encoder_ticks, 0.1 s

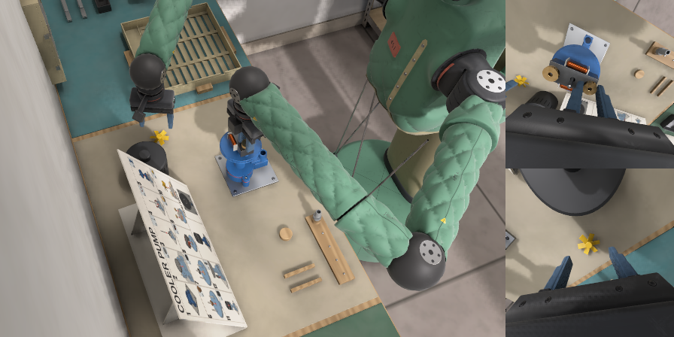R joints 114 23 -121 86 -66 72 -14, 871 -55 75, 0 0 -100, 92 -38 0, 68. L joints 97 45 -79 113 100 -103 -97, 688 160 192, 0 1 -100, -22 97 1, 24. Torso joints 549. Base. Camera 987 878 1306, -22 -49 -85, -94 34 5
3350,2304,670,3026,1302,2866,1889,68,3148,2562,1153,3338,3188,876,941,24,549,0,0,2048

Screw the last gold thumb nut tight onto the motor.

3353,2304,671,3025,1304,2868,1888,68,3163,2564,1138,3337,3198,884,1201,11,545,0,0,2048
